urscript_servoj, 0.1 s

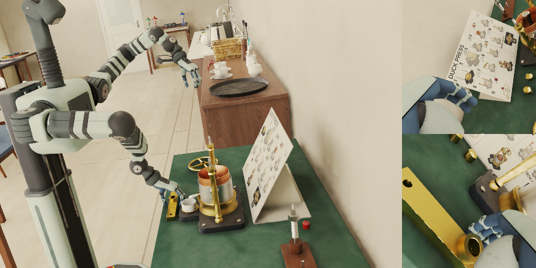R joints 87 -4 49 103 52 49 3, 401 23 12, 0 0 -100, 98 21 0, 50, tips 12 8 104, 17 70 105, 3 70 105, -10 71 102. L joints 167 73 38 107 69 -20 -80, 448 371 382, 0 0 -100, -91 42 0, 39, tips 12 -14 104, 20 -65 106, 5 -65 105, -9 -34 56. Torso joints 727. Base. Camera 927 -1211 759, -27 90 -34, 96 23 -15
servoj([1.5171, -0.0650, 0.8525, 1.7992, 0.9042, 0.8472, 0.0450]) # right
rq_move(98) # right
set_thumb([0.012, 0.008, 0.104]) # right
set_index([0.017, 0.070, 0.105]) # right
set_middle([0.003, 0.070, 0.105]) # right
set_ring([-0.010, 0.071, 0.102]) # right
servoj([2.9113, 1.2780, 0.6660, 1.8621, 1.2061, -0.3565, -1.3876]) # left
rq_move(133) # left
set_thumb([0.012, -0.014, 0.104]) # left
set_index([0.020, -0.065, 0.106]) # left
set_middle([0.005, -0.065, 0.105]) # left
set_ring([-0.009, -0.034, 0.056]) # left
set_torso([0.727])
set_base([0.000, 0.000, 0.0000])

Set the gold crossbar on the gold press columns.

rq_move(132) # right
set_thumb([0.012, 0.014, 0.104]) # right
set_index([0.017, 0.065, 0.105]) # right
set_middle([0.003, 0.065, 0.105]) # right
set_ring([-0.010, 0.066, 0.102]) # right
set_thumb([0.013, -0.014, 0.104]) # left
set_base([0.000, 0.000, 0.0002])
